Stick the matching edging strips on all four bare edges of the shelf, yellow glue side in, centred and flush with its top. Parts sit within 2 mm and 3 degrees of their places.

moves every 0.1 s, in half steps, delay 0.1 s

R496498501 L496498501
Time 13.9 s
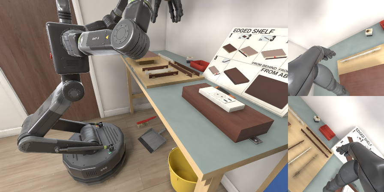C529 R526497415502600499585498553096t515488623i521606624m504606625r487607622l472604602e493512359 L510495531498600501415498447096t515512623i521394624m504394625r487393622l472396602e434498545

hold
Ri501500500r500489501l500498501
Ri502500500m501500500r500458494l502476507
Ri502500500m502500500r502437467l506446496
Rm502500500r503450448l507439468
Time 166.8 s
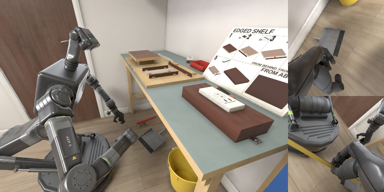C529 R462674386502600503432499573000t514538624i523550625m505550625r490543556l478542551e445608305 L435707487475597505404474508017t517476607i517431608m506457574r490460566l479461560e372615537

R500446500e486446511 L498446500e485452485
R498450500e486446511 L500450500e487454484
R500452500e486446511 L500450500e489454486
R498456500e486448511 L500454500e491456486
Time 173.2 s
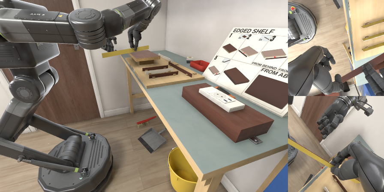C529 R489529435495599509435490575000t514538624i523550625m507550625r490543556l478542551e460503363 L465529441561521424514402484017t517476607i517431608m506457574r490460566l479461560e403506537

R497496496
hold
L497498496
hold
L497498496
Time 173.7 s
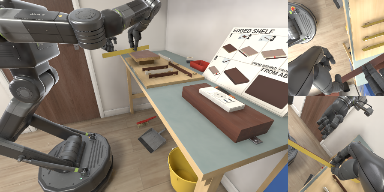C529 R489529435495599509435490575000t514538624i523550625m506550625r490543556l478542551e460503363 L465529441561521424514402484017t517476607i517431608m506457574r490460566l479461560e403505537

L497498496
hold
Rm499490495
B500499502
B502497508
B505493516
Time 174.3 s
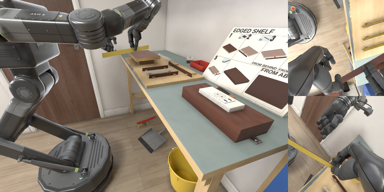C529 R489529436495599509434490575000t514538624i523550625m506550625r490543556l478542551e461503364 L464529441562521425514402484017t517476607i517431608m506457574r490460566l479461560e402505536

B507490525
B509486534
B512483543
B514480550
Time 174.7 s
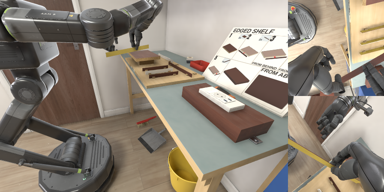C529 R491529443494599508428490568000t514538624i523550625m506550625r490543556l478542551e470503368 L466529446569521431516402486017t517476607i517431608m506457574r490460566l479461560e395506535

B516477557
B518475563
B520473569
Rt503518493 B522471574
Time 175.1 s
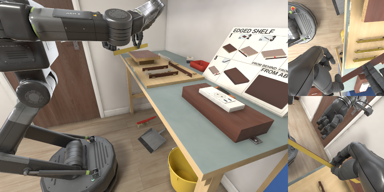C529 R493529457493599507417490554000t514538624i523550625m506550625r490543556l478542551e485503380 L468529455580521444518402489017t517476607i517431608m506457574r490460566l479461560e382505530

B523469578
B524468581
B524467582
B525467584
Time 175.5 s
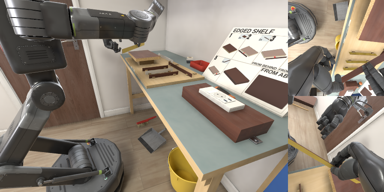C529 R491529475491599505406490533000t514538624i523550625m506550625r490543556l478542551e502503398 L468529468591521465520402494017t517476607i517431608m506457574r490460566l479461560e366506520

B525467586
B525467585
B524468582
B524469580
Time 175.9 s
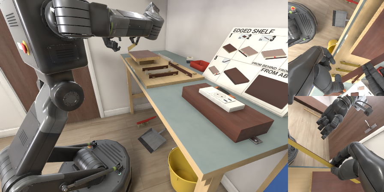C529 R485529494490599502401490509000t514538624i523550625m506550625r490543556l478542551e514503422 L464529481597521488521402499017t517476607i517431608m506457574r490460566l479461560e353506507

B522470577
B521471572
B519473566
B518476561
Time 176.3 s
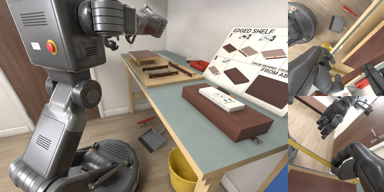C529 R476529508490599500401490487000t514538624i523550625m506550625r490543556l478542551e520503444 L459529491597521509521402503017t517476607i517431608m506457574r490460566l479461560e344505492

Rt504518493i499492496m499490494 B516478556
B513481548
B511484540
B509488531
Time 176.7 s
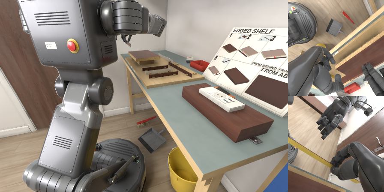C529 R468529517490599499404490473000t515538624i524550625m508550625r490543556l478542551e521503460 L454529497595521523520402506017t517476607i517431608m506457574r490460566l479461560e340505482

B506491523
B504494515
hold
hold
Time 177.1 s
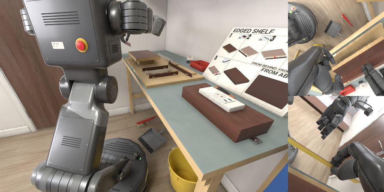C529 R465529519490599498406490468000t515538624i524550625m508550625r490543556l478542551e521503465 L451529499594521528520402507017t517476607i517431608m506457574r490460566l479461560e339505478

hold
hold
hold
hold
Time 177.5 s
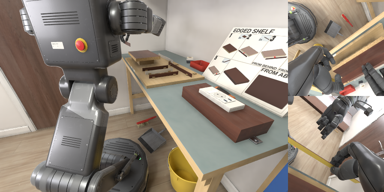C529 R465529519490599498406490469000t515538624i524550625m508550625r490543556l478542551e521503465 L451529499594521528520402507017t517476607i517431608m506457574r490460566l479461560e339505478

R503524505498500509500 L517528505
R503548514495500515500 L533558512
R504566520494500520500i497493497m497489493 L542576516500502500500
R502566522494500522500 L542572516
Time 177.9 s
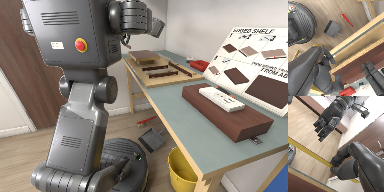C529 R465535521484599496406483469000t515538624i524550625m508550625r490543556l478542551e520506465 L455536500594521528520402507017t517476607i517431608m506457574r490460566l479461560e341508479

R502566520494500522500 L540564514
R501560516494500520500 L539554510
R502538508497502513500 L537538509
R500516502 L532526506
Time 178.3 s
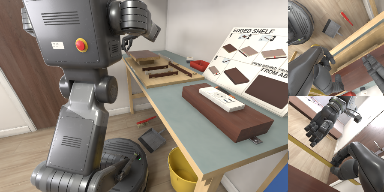C529 R465548525470595491410468470000t515538624i523551625m508549625r490543556l478542551e512512466 L464549504594521527520402507017t517476607i517431608m506457574r490460566l479461560e350517482

L519510504
hold
L502498498
hold
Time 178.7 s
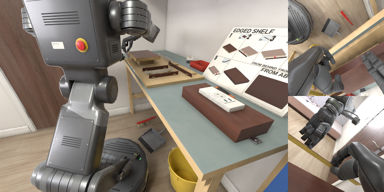C529 R465548525469595492410468471000t515538624i523551625m508549625r490543556l478542551e513512466 L466551505594521527520402507017t517476607i517431608m506457574r490460566l479461560e352518483

R502498498
L506500501
L515500505502502498500
L524502507502504498500
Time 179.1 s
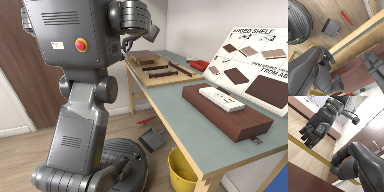C529 R465548526469595492410468471000t515538624i523551625m508549625r490543556l478542551e512512466 L467551505594521527520402507017t517476607i517431608m506457574r490460566l479461560e353519483

L526502507501506496500
L522502506
hold
hold
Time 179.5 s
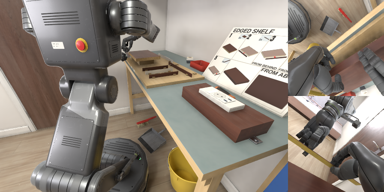C529 R465548526469595492410468471000t515538624i523551625m508549625r490543556l478542551e512512466 L471551507595519524518402506017t517476607i517431608m506457574r490460566l479461560e356519484

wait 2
L502498498
Lt500499500i500501500
L502496500
L502496500t500497500i500503500
Lt500495500i500505500
Li500505500
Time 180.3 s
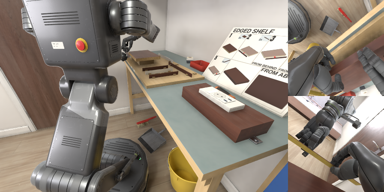C529 R465548526469595492410468471000t515538624i523551625m508549625r490543556l478542551e513512466 L471551507595519524518402506015t517474607i517432608m506457574r490460566l479461560e357519484

Li501505500
Rt504518493m497489493 Lt500498500i500505500
Ri499493498 Lt500502499i500501499
Rm498490494 Lt500499499i500503498m500499499r500500499l500500499
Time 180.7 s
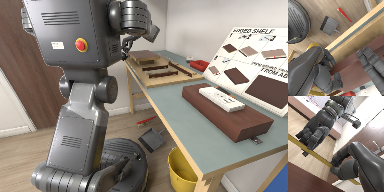C529 R465548526469595492410468471000t515538624i523551625m505550625r490543556l478542551e513512466 L472551507595519524518402506009t517471607i518437609m506457574r490460566l479461560e357519484

Rm501493496 Lt500496498i501505497m500500497r500500497l500500497
Ri498494497m503494497 Lt501493498i502507497l501500497
Li501506497m500500497r500500497
Rt503518493m500491496 Lt501494498i501507498m500500497r500500497l501499498
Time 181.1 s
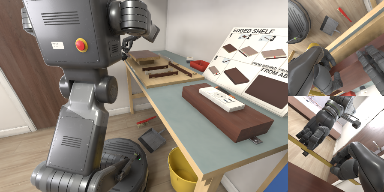C529 R465548526469595492410468471000t516538624i525551625m506550625r490543556l478542551e512512466 L472551507595519524518402506007t517470606i519439607m506457571r490460563l479461557e357519484

Rt502518493m498490494 Lt501496498i500505498m500500497l500500498
Lt501497499i501504499m500500497r500499497l500500498
Rm501492496 Lm500499498l500499498
Rm503494497
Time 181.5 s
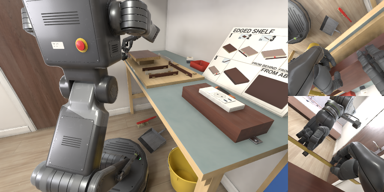C529 R465548526469595492410468471000t515538624i524550625m502549624r490543556l478542551e512512466 L471551507595519524518402506007t518469607i518438608m506457567r490460560l479460555e357519484

Lt500498499i500503499r500499500l500499500
Rm500491495 Lt500499499i500501499m500500501r500500501l500501501
Lt500501500i500499500m500501501
Lt500502500i500499500
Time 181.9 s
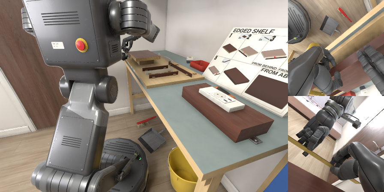C529 R465548526469595492410468471000t516538624i525551625m506550625r490543556l478542551e512512466 L472551507595519524518402506008t517469607i518438608m506456567r490459560l479459554e357519484

Lt501503500i500498500
Lt500503500i499497500
Lt500506501i499494499m500500501r500500501l500500501
Lt500506500i499494500m500500503r500500502l500500502
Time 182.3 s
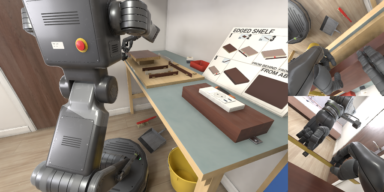C529 R465548526469595492410468471000t516538624i525551625m506550625r490543556l478542551e512512466 L472551507595519524518402506012t517473607i518435608m506457568r490459560l478460555e357519484

Lt500506500m500500505r500501504
Li500499500r500500504l500500502
Rt501518493i497493497 Lt499502500m500500503r500500502
L501498496499500506500r500500502l500500502
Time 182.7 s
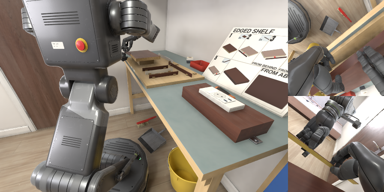C529 R465548525469595492410468471000t516538624i525551625m506550625r490543556l478542551e512512466 L471551507595519524518402506020t517479607i517430608m506457573r490460564l478460557e357519484

L499498496496500511500t500498500
Lt500497500l501500501
L500498498499500504500l501501501
hold
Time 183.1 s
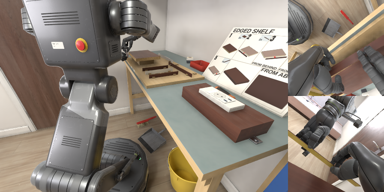C529 R465548526469595492410468471000t516539624i524551625m506550625r490543556l478542551e512512466 L471552507594524524522403508019t517477607i517430608m506457574r490460566l479460559e358518485

hold
L497494496498504502500
L495494497496506503500
L495494497
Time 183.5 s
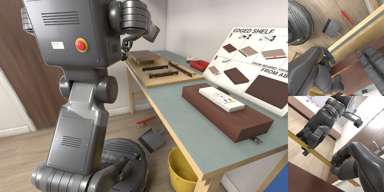C529 R465548526469595492410468471000t516539624i524551625m506550625r490543556l478542551e513512466 L471551507594525523524403508018t517477607i517430608m506457574r490460566l479461560e358517486

hold
Rt500518494i498491497
hold
L500498498
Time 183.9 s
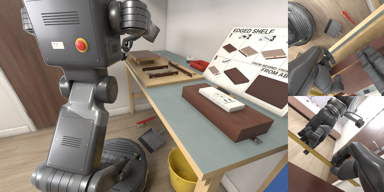C529 R465548526469595492410468471000t516539624i524551626m506550625r490543556l478542551e513512466 L471551506594526521524403509018t517477607i517430608m506457574r490460566l479461560e358517486

hold
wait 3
L500498500
hold
hold
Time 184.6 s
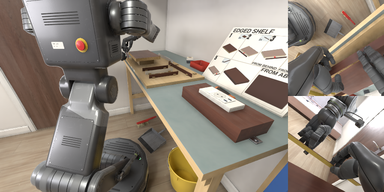C529 R465548526469595492410468471000t515539625i524551626m506550625r490543556l478542551e513512466 L470551507594526521524403509018t517477607i517430608m506457574r490460566l479461560e357517485

L500498498
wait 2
L499500496501500496500t500499499i500501499
Rt499518492m500492496 L499500496503500493500t500497499i500504499m500500499r500500499l500499499
Lt500496500i500505500m500499501r499500500l500499500
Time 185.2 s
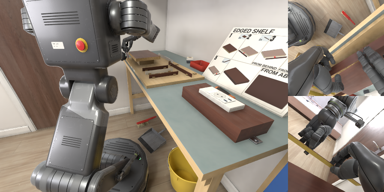C529 R465548526469595492410468471000t515539625i524551626m506550625r490543556l478542551e513512466 L470551507595524521523403508017t517476606i517431607m506457574r490460566l479461560e356517485

Lt501491501
Lt501497501i501504501r500500501l500500501
Lt501498500i501505500
L502498498t500500499
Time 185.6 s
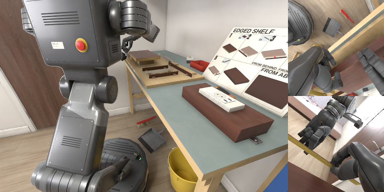C529 R465548526469595492410468471000t515538624i524551626m508550625r490543556l478542551e513512466 L470551506595522522521403508008t518470607i518436608m506456574r490460566l479460560e356518485

Lt500498500
Lt500497500
Lt500499499i500502499r500500499l500500499
Lt500497498i500505498m500500497r500500498l500500498
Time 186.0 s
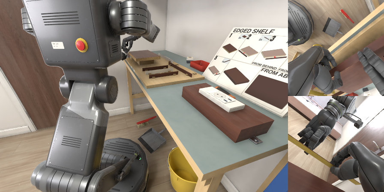C529 R465548526469595492410468471000t515538624i524551626m508550625r490543556l478542551e513512466 L470551506595522522521403508005t518468607i518439608m506456574r490460566l479461560e356518485

Lt500501500i500501500m500501500r500499500l501500500
Lt500497499i500502499m500500499r500500499l501500500
Lt500500501i500498501m500500502r500500501l500500501
hold
Lm500500501
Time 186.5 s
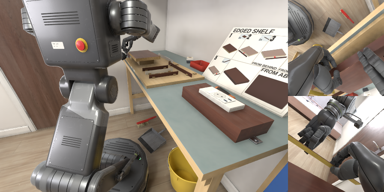C529 R465548526469595492410468471000t515538624i524551626m508550625r490543556l478542551e513512466 L470551506595522522521403508003t518466606i519440607m506457574r490460566l478461559e356518485

hold
Lt500506500i499494500
Lt499509501i498490500
hold
Lt499504500
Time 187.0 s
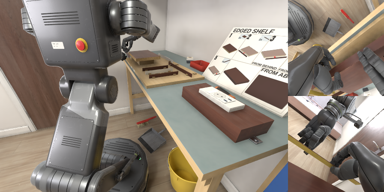C529 R465548526469595492410468471000t515538624i524551626m508550625r490543556l478542551e513512466 L470551506595522522521403508015t517474607i517432608m506457574r490460566l478461560e356518485

Li500499500
Lt500501499
L504498499
L510500500
L512500500
hold
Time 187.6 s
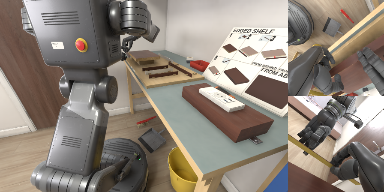C529 R465548526469595492410468471000t515538624i524551626m508550625r490543556l478542551e513512466 L471551507595522521521403507017t517476606i517430608m506457574r490460566l478461560e358518485

hold
hold
hold
Rt500518493m497491495
hold
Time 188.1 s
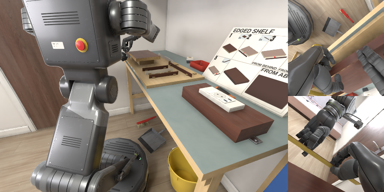C529 R465548526469595492410468471000t515538624i524551626m507550625r490543556l478542551e513512466 L472551507595522522521403507017t517476606i517430608m506457574r490460566l478461560e358518485

hold
Ri498492497m501493497
hold
L498500498t500497499i500503499m500500499r500500499l501500499
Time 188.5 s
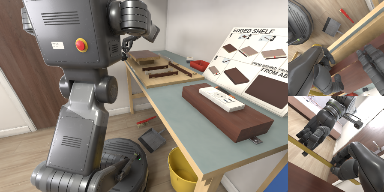C529 R465548526469595492410468471000t515538624i525550626m505550625r490543556l478542551e513512466 L472551507595522522521403508017t517476606i517430608m506457574r490460566l478461560e358518485

Ri497493497m499491495 L495500497t500498500i500502500m500499500r499500500l501500500
Lt501496500i501505500m500500501
Lt501497501m500500501
Li500505500
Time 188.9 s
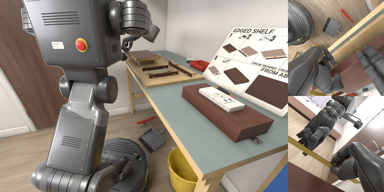C529 R465548526469595492410468471000t515539624i524551626m505550625r490543556l478542551e513512466 L471552507595522522521403507011t517472606i518435607m506456575r490460566l479461559e357518485

Lt500498500i500505500r501500500
Lt500497500
Lt500497500
Lt500499499i500502499m500500499
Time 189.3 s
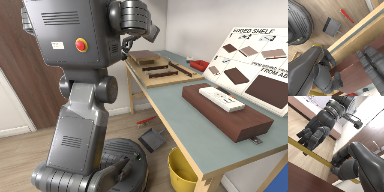C529 R465548526469595492410468471000t515539624i524551625m505550625r490543556l478542551e513512466 L471552507595522522521403508008t518470607i518438608m506457575r490460566l479461559e357518485

Lt500496497i501505497m500500497r500500497l500500498
Lt500494496i501507496
Lt500493497i501507497m500500497r500500497l500500497
Lt501494498i501505499m500500497r500500497
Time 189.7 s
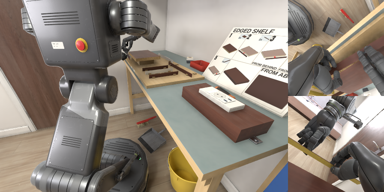C529 R465548526469595492410468471000t515539624i524551626m505550625r490543556l478542551e513512466 L471552507595522522521403508000t518465604i519444604m506457571r491460563l479461557e357518485

Lm500500497l501499498
Lt500503503i499494504m500501503r499499503l500501502
Lm500500505
Rt501517494i498491497
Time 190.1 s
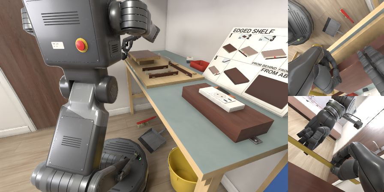C529 R465548526469595492410468471000t515539624i524551625m505550625r490543556l478542551e513512466 L471552507595522522521403507000t518465606i519442607m506457572r490460564l479461558e357518485

Lr500500502l500500502
hold
hold
Rt501518493i497494497
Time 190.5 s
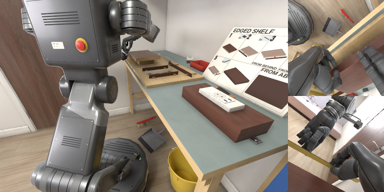C529 R465548526469595492410468471000t514538624i525549625m505550625r490543556l478542551e513512466 L471552507595522522521403508003t518466606i518440608m506457574r490459566l478461560e357518485

Rt501516494i498495497m500493496 Lt500504500i499496499
Rt500513496i498495498m500494497 Lt499509500i498491499
Rt500511497m500495498 Li499491500
Rt500510497i498495498
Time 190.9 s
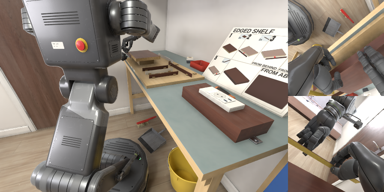C529 R465548526469595492410468471000t515538624i524551626m506550625r490543556l478542551e513512466 L471552507595522522521403508012t517472606i517434607m506457574r490459566l478461560e357518485

Lt500502500
Rt500509497i499496498
hold
Rt500508497
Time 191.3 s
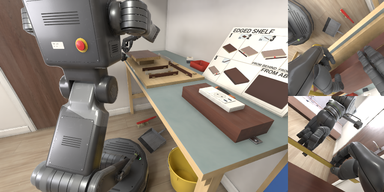C529 R465548526469595492410468471000t514538625i524551625m506551626r490543556l478542551e513512466 L471552507595522522521403508017t517475606i517430608m506457574r490459566l478461560e357518485

Rm500495497
hold
hold
hold
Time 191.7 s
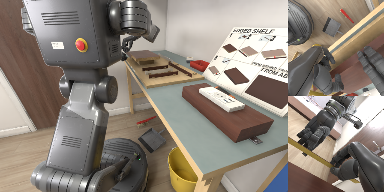C529 R465548526469595492410468471000t515538624i524550625m506550625r490543556l478542551e513512466 L471552507595522522521403508017t517475606i517430608m506457574r490459566l478461560e357518485

Ri499497499
hold
R501498496
R501498494
hold
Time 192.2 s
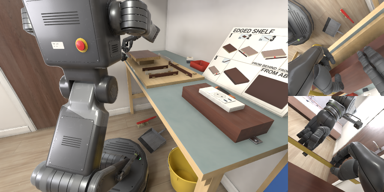C529 R465548525469595492410468471000t515538624i524551625m506550625r490543556l478542551e513512466 L471552507595522522521403508017t517475606i517430608m506457574r490459566l478461560e357518485

hold
hold
L503496495502500498500
L507496494
L507496494
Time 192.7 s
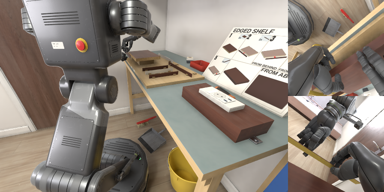C529 R465548525469595492410468471000t515538624i524551625m506550625r490543556l478542551e513512466 L471551506595522522521402507017t517475606i517430608m506457574r490459566l478461560e357518485

L505498497500500498500
L502498498
R500498498
hold
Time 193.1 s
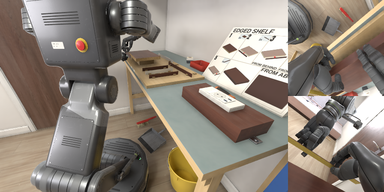C529 R465548525469595492410468471000t515538624i524551625m506550625r490543556l478542551e513512466 L472551506595521522520402507017t517475606i517430608m506457574r490459566l478461560e357519485

hold
hold
L502500498t500499500i500501500
L502502498t500497500i500503500
Lt500495500i500505500
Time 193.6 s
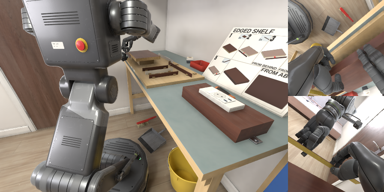C529 R465548525469595492410468471000t515538624i524551625m506550625r490543556l478542551e513512466 L472552506595521522519402507016t517475606i517431608m506457574r490459566l478461560e357519485

Li500505500
Li500505500
Rt500508498i498495498 Li500505500
Lt500502500i500501500
